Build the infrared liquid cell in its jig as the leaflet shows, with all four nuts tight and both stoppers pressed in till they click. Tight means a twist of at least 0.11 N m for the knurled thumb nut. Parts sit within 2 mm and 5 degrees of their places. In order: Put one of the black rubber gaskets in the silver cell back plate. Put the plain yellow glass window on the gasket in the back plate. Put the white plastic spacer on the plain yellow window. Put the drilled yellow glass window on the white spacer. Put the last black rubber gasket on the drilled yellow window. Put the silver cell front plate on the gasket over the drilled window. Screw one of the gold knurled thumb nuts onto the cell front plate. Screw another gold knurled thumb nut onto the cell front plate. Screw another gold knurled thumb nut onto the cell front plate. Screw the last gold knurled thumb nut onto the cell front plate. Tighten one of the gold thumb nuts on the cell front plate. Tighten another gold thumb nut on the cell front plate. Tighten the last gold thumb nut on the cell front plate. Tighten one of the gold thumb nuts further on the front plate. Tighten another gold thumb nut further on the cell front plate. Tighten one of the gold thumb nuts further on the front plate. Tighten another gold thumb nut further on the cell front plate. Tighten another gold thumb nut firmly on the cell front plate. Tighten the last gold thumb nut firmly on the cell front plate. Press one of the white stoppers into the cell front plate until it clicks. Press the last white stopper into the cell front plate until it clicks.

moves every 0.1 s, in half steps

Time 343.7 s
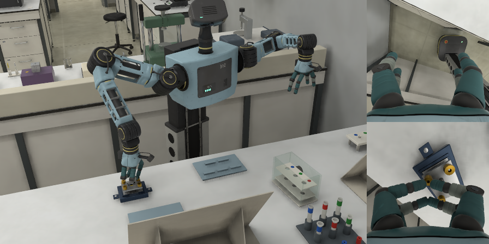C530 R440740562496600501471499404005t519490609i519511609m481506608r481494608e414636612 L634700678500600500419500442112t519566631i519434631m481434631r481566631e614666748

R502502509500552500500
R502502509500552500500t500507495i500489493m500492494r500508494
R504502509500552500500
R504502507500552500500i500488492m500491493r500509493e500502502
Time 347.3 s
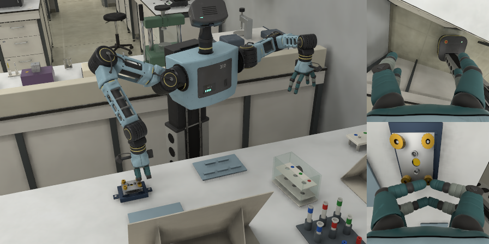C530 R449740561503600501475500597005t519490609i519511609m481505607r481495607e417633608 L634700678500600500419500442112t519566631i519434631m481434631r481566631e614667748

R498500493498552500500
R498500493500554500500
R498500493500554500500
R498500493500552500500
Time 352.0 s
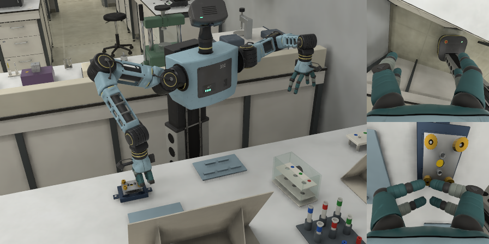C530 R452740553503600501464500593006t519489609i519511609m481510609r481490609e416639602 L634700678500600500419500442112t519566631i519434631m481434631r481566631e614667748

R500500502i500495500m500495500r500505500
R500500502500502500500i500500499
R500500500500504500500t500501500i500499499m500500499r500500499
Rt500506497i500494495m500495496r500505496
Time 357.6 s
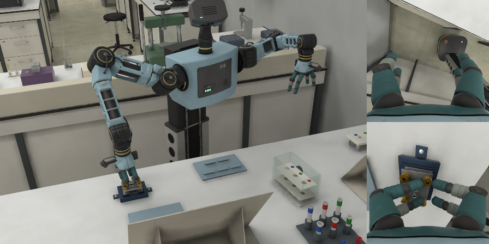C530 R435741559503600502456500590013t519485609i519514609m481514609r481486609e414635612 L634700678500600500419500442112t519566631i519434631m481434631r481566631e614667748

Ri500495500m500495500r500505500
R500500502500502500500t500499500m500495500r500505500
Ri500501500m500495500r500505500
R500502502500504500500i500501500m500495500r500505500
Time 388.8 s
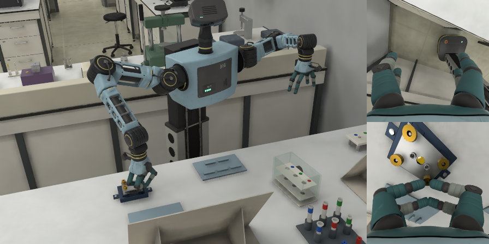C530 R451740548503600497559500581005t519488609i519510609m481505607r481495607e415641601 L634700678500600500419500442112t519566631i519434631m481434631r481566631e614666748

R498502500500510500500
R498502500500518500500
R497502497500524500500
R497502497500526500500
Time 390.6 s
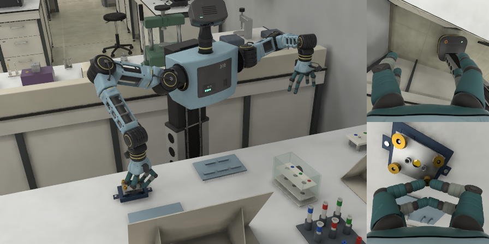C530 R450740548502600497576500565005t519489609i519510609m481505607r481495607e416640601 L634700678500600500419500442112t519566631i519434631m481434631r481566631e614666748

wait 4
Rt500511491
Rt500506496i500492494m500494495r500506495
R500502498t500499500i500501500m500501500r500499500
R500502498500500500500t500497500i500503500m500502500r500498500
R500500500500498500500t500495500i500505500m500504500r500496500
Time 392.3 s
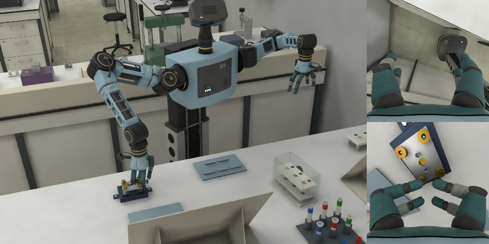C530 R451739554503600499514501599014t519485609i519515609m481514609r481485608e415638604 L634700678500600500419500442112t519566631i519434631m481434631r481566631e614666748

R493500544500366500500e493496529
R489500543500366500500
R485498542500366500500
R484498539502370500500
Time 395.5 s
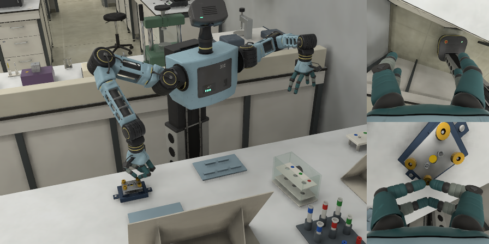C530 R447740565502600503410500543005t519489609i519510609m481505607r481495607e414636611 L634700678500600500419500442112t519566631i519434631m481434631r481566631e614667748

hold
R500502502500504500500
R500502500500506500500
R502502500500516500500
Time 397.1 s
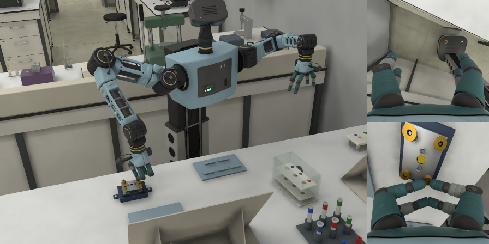C530 R449740563503600502448500585005t519489609i519510609m481505607r481495607e414636610 L634700678500600500419500442112t519566631i519434631m481434631r481566631e614666748

R500500500500516500500
hold
hold
hold
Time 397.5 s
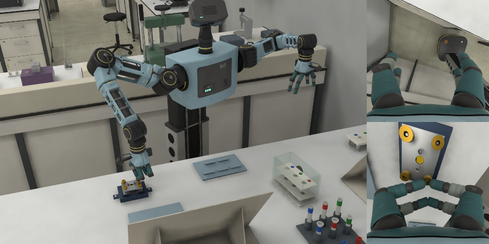C530 R449740562503600501453500588005t519489609i519510609m481505607r481495607e414636610 L634700678500600500419500442112t519566631i519434631m481434631r481566631e614666748

hold
R500500500500512500500
R500500498500522500500
R501500496500530500500
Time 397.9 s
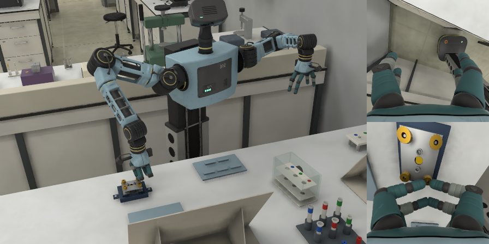C530 R449740562503600501458500591005t519489609i519510609m481505607r481495607e414636609 L634700678500600500419500442112t519566631i519434631m481434631r481566631e614666748

R501500496500532500500
R499500496500532500500
R499500496500530500500
R499500498500524500500
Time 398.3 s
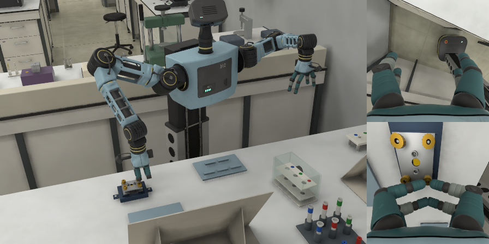C530 R449740561503600501474500596005t519489609i519510609m481505607r481495607e415636609 L634700678500600500419500442112t519566631i519434631m481434631r481566631e614666748

hold
hold
hold
hold
R500502500500512498500
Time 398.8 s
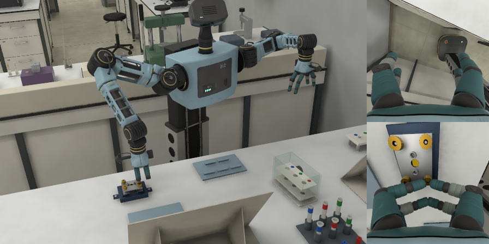C530 R449740561503600501477500597005t519489609i519511609m481505607r481495607e415636609 L634700678500600500419500442112t519566631i519434631m481434631r481566631e614666748

R500502498500520498500
R499502498500528500500e498506500
R499502496500532500500
R499502496500534500500
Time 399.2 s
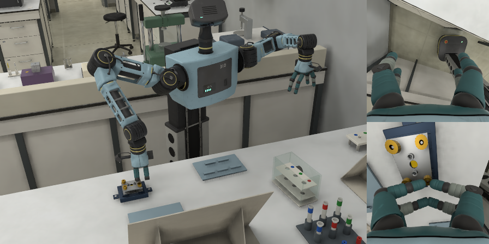C530 R450740561503600501489500599006t519489609i519511609m481505607r481495607e415636609 L634700678500600500419500442112t519566631i519434631m481434631r481566631e614666748

R499502496500532500500
R499502498500524500500
hold
hold
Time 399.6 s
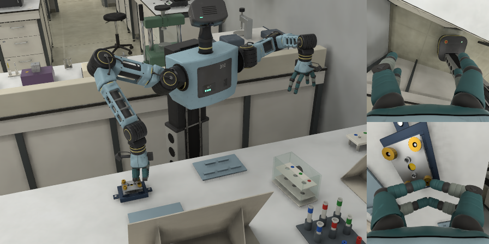C530 R449740560503600500503500600005t519489609i519511609m481505607r481495607e415636608 L634700678500600500419500442112t519566631i519434631m481434631r481566631e614666748

hold
hold
Rt500509493i500486488m500491492r500509492
Rt500503498i500495497m500497498r500503498
Rt500499500i500501500m500501500r500499500
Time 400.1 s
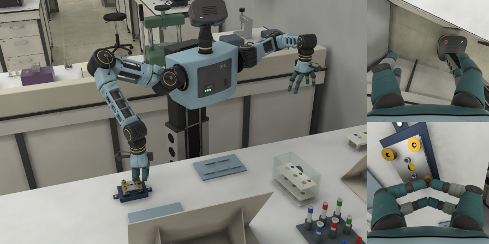C530 R449740560503600500503500600006t519489609i519511609m481505607r481495607e415636608 L634700678500600500419500442112t519566631i519434631m481434631r481566631e614666748

R500500502500498498500t500497500i500504500m500503500r500497500
R498494501500496498500t500495500i500506500m500504500r500496500
R493486502500488500500i500505500
R481486503500464500500t500498500i500502500m500506500r500495500
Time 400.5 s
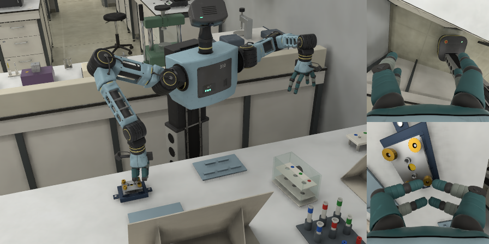C530 R449740560504600500501500600014t519485609i519515609m481509607r481491607e415636609 L634700678500600500419500442112t519566631i519434631m481434631r481566631e614667748

R466490504498434500500m500505501r500495501
R448496503498404500500t500501500m500505501
R435498502498388500500r500497502
R434500502500386500500e489508526
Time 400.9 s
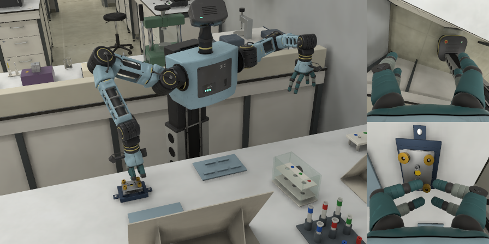C530 R442739560503600501459500591014t519485609i519515609m481514608r481486608e414635613 L634700678500600500419500442112t519566631i519434631m481434631r481566631e614666748

R440502501500398500500m500501501e488512522
R456508503500426500500
R472514503500456500500
hold
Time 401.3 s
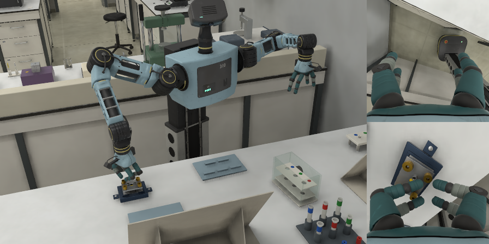C530 R434740561503600503423501564014t519485609i519515609m481515609r481486609e412637615 L634700678500600500419500442112t519566631i519434631m481434631r481566631e614666748

R496508501
hold
hold
hold
R500500500500500502500
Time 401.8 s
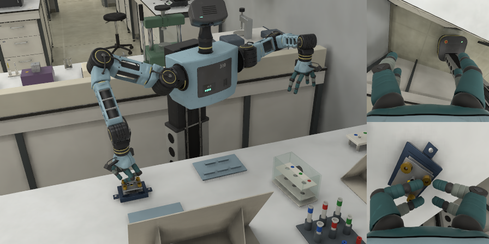C530 R434741561503600503421500561014t519485609i519515609m481515609r481486609e412637615 L634700678500600500419500442112t519566631i519434631m481434631r481566631e614666748

R502500499t500505500i500495500m500495500r500505500
R502500499500502502500
Rt500505500i500495500m500495500r500505500
R500500502500504500500t500499500i500495500m500495500r500505500
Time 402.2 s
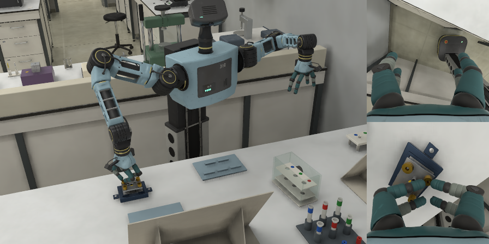C530 R434741560502600503421500562007t519489610i519512610m481511609r481490609e412637614 L634700678500600500419500442112t519566631i519434631m481434631r481566631e614666748

R500500502i500500499m500495500r500505500
Ri500500499m500495500r500505500
R500500500500502500500t500503498i500497498m500498498r500502498
R500500500500502500500t500504498i500495497m500497497r500503497
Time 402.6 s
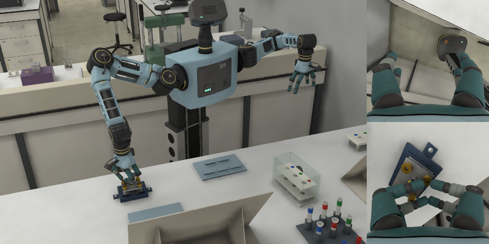C530 R434741560502600503422500563007t519488609i519511609m481507610r481494610e412637614 L634700678500600500419500442112t519566631i519434631m481434631r481566631e614666748

R500500500t500504498
R500500500500504500500i500495497r500503497
Rt500504498i500494497m500497497r500503497
Ri500494496m500496497r500504497
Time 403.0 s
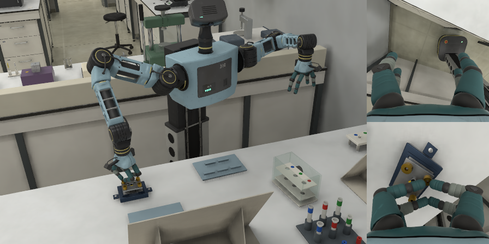C530 R434741560502600503423500564005t519489609i519510609m481507608r481494608e412637614 L634700678500600500419500442112t519566631i519434631m481434631r481566631e614666748

R500500500500502500500t500505497i500493496r500504497
hold
R500500500500504500500i500492494m500495496r500505496
hold
Rt500506495i500490493m500494495r500506495
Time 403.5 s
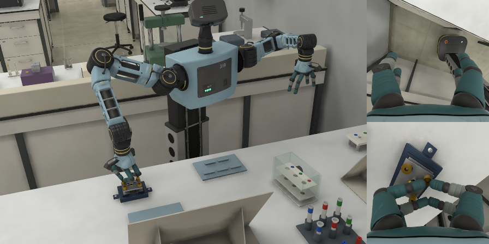C530 R434741560502600503424500565005t519489609i519510609m481506607r481495607e413637614 L634700678500600500419500442112t519566631i519434631m481434631r481566631e614666748

R500500500500502500500
R500500500500504500500t500507496i500489493m500493495r500507495
hold
R500500500500506500500t500508494i500488491m500492494r500508494
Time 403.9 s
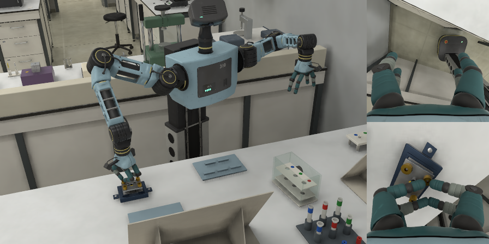C530 R434740560502600503425500566005t519489609i519510609m481506607r481495607e413637614 L634700678500600500419500442112t519566631i519434631m481434631r481566631e614666748

R500502498500514500500
R503502497500526500500t500509493i500487490m500491493r500509493
R503502497500536500500
R505502497500540500500i500486489m500490492r500510492
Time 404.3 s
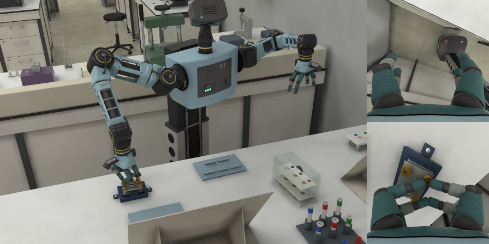C530 R435740560502600502432500574005t519489609i519510609m481506607r481495607e413637614 L634700678500600500419500442112t519566631i519434631m481434631r481566631e614666748

R505502495500542498500t500510493i500485488m500489492
R503502495500542498500t500510492i500484487m500489491r500511491
R503502495500542500500
R501502494500540500500t500511491i500483486m500488490r500512490
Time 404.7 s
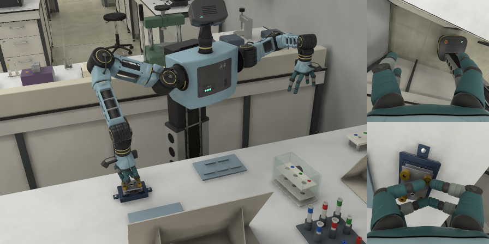C530 R435740559503600502450500587006t519489609i519510609m481505607r481495607e413636613 L634700678500600500419500442112t519566631i519434631m481434631r481566631e614666748

R501502496500530500500
hold
hold
hold
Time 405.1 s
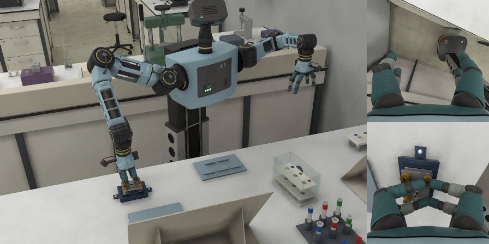C530 R436740558503600501461500592005t519489609i519510609m481505607r481495607e414636612 L634700678500600500419500442112t519566631i519434631m481434631r481566631e614666748

hold
R500502500500510500500
R500502498500520500500
R501502496500528498500
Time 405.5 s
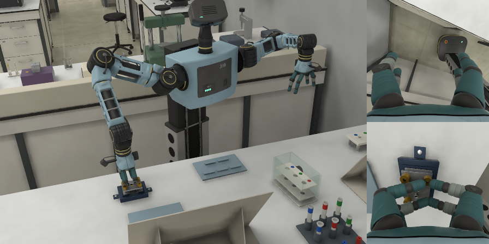C530 R436740558503600501465500594005t519489609i519510609m481505607r481495607e414636612 L634700678500600500419500442112t519566631i519434631m481434631r481566631e614666748

R501502496500532498500e498504500
R501502496500532498500
R501502496500530500500
R500502498500522500500
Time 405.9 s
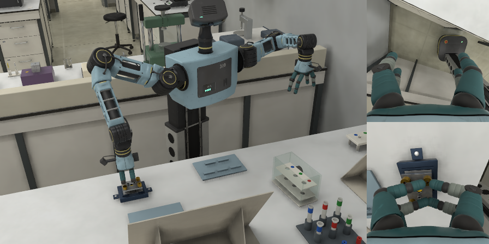C530 R436740558503600501481500598005t519489609i519510609m481505607r481495607e414636612 L634700678500600500419500442112t519566631i519434631m481434631r481566631e614666748

hold
hold
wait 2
Rt500509494i500487489m500490492r500510492
Rt500503498i500495497m500497498r500503498
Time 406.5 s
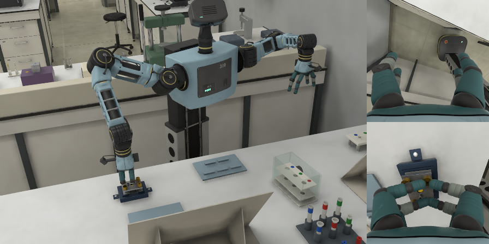C530 R436740557503600501486500599005t519489609i519510609m481505607r481495607e414636611 L634700678500600500419500442112t519566631i519434631m481434631r481566631e614666748

Rt500499500i500501500m500501500r500499500
R500500500t500496500i500504500m500503500r500497500
R501494496t500495500i500505500m500504499r500496499
R503486486500500500500m500503499
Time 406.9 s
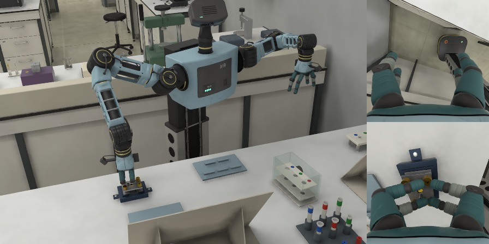C530 R436740557503600501487500599010t519486609i519512609m481508607r481492607e414636611 L634700678500600500419500442112t519566631i519434631m481434631r481566631e614666748

R509486465t500499500m500506501r500494501
R514492446r500494502
R513504448
R510512461m500503501
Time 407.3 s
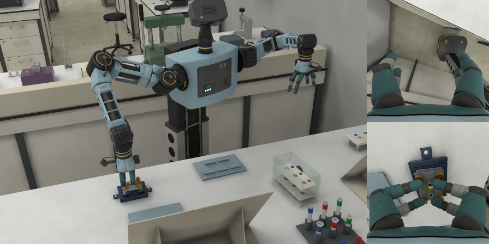C530 R438739551503600501486500599014t519485609i519515609m481513608r481487608e414639607 L634700678500600500419500442112t519566631i519434631m481434631r481566631e614666748

R505514481
Rm500501501
hold
hold
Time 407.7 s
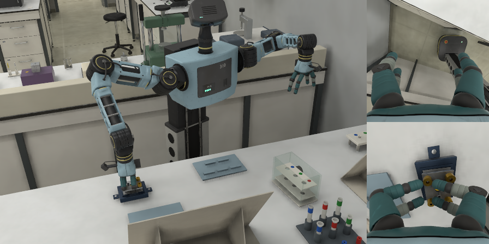C530 R438741548503600501486500599014t519485609i519515609m481515609r481486609e414641605 L634700678500600500419500442112t519566631i519434631m481434631r481566631e614666748

hold
hold
R500498502498502500500
Rt500505500i500495500m500495500r500505500
R500498502
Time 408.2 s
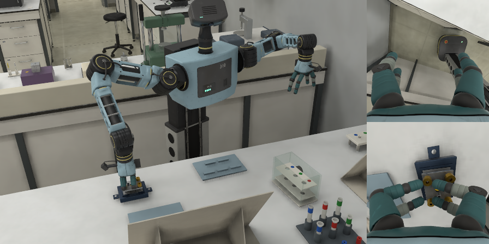C530 R438741548504600500487500599012t519486609i519514609m481514609r481486609e414640605 L634700678500600500419500442112t519566631i519434631m481434631r481566631e614666748

R500498502500502500500t500505500i500495500m500495500
R500500502500504500500t500499500i500495500m500495500r500505500
Ri500501500m500495500r500505500
Ri500501500m500495500
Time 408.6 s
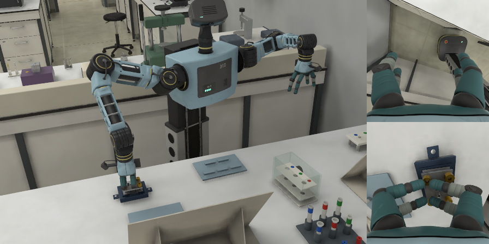C530 R438740548503600500489500599006t519487609i519510609m481508609r481492609e414640605 L634700678500600500419500442112t519566631i519434631m481434631r481566631e614666748

R500502500500502500500t500503499i500497498m500498498r500502499
Rt500507496i500490493m500493493r500507494
R500500500500502500500t500508495i500487491m500491491r500509491
R500500500500502500500
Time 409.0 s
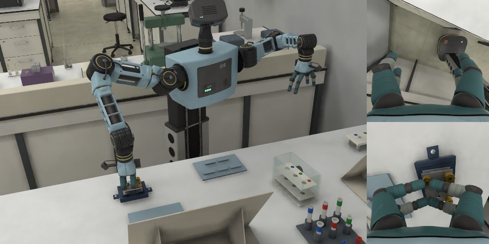C530 R438741548503600500489500599006t519488609i519510609m481506607r481495607e414640605 L634700678500600500419500442112t519566631i519434631m481434631r481566631e614666748

R500500500500504500500t500508494i500487491m500491493r500508493
Rt500509494i500487490r500509493
Ri500486490m500490493
R500500500500502500500
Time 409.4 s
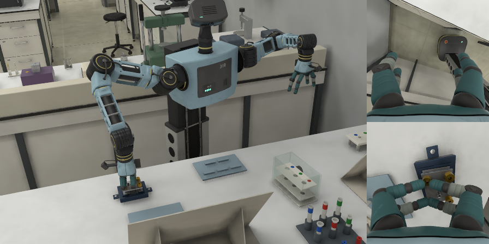C530 R438740548503600500491500600006t519488609i519510609m481505607r481495607e414640605 L634700678500600500419500442112t519566631i519434631m481434631r481566631e614666748

Rt500510493i500485489m500490492r500510492
R500500500500504500500t500511492i500485488m500489491r500511491
Ri500484487
Rt500511491i500484486m500488490r500512490
R500500500500504498500
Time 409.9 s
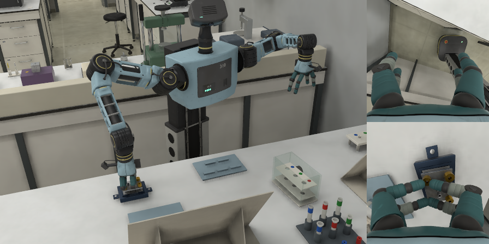C530 R438740548503600500492500600006t519488609i519510609m481505607r481495607e414640605 L634700678500600500419500442112t519566631i519434631m481434631r481566631e614666748

hold
R500500500500506500500
R499500498500516500500
R499500496500528500500
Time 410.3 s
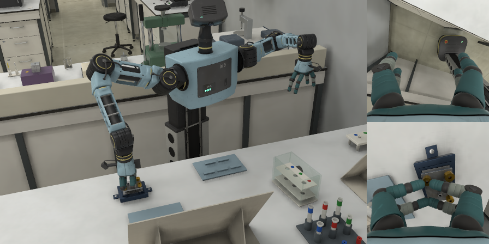C530 R438740548503600500496500600006t519488609i519510609m481505607r481495607e414640605 L634700678500600500419500442112t519566631i519434631m481434631r481566631e614666748

R500500494500538500500
R500500494498542500500
R500500494498544500500
R498500493500544500500e500502498
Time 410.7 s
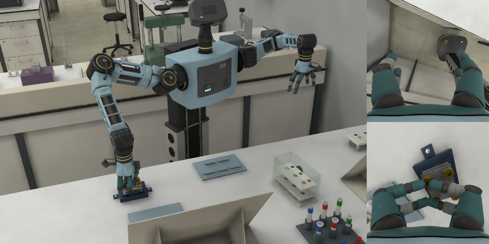C530 R438740547503600499517500599005t519488609i519510609m481505607r481495607e414640604 L634700678500600500419500442112t519566631i519434631m481434631r481566631e614666748

R498500493500544500500
R498500493500542500500
R499500496500532500500
hold
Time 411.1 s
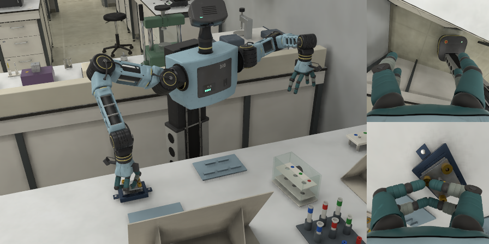C530 R438740546503600498538500592005t519488608i519509609m481505607r481495607e414640604 L634700678500600500419500442112t519566631i519434631m481434631r481566631e614666748

hold
hold
hold
hold
R499500498500510500500
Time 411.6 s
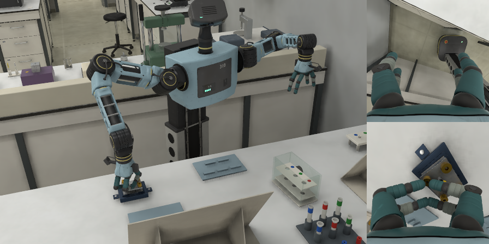C530 R438740546503600498541500591005t519488608i519509609m481505607r481495607e415640604 L634700678500600500419500442112t519566631i519434631m481434631r481566631e614666748

R499500498500520500500
R497500495500528500500
R497500495500532500500
R497500495500534500500
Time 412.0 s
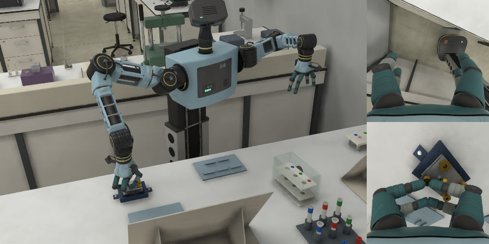C530 R438740545503600498553500585005t519488608i519510609m481505607r481495607e415640603 L634700678500600500419500442112t519566631i519434631m481434631r481566631e614666748

R497500495500532500500
R497500497500524500500
hold
Rt500511492i500483485m500488489
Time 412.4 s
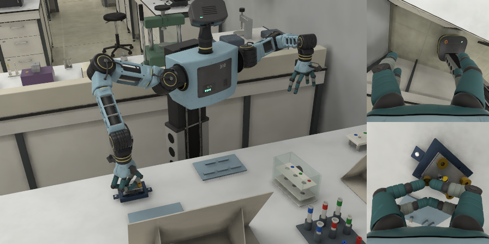C530 R437740545503600498563500578005t519488608i519510609m481505607r481495607e415639603 L634700678500600500419500442112t519566631i519434631m481434631r481566631e614666748

hold
hold
R499502498498512500500
R497502497498520500500
R497500497500528500500
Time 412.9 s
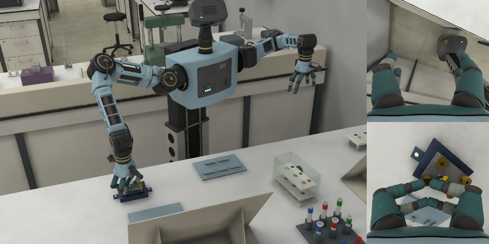C530 R437740544503600497566500575005t519488609i519510609m481505607r481495607e415639603 L634700678500600500419500442112t519566631i519434631m481434631r481566631e614666748

R495500497500532500500
R495500495500532500500
R495500495500532500500e498504500
R497500497500524500500
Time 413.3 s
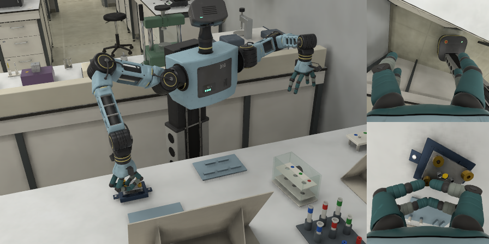C530 R437740544502600497578500563006t519488609i519510609m481505607r481495607e416639603 L634700678500600500419500442112t519566631i519434631m481434631r481566631e614666748

hold
hold
hold
hold
Rt500509494i500486488m500491492r500509492
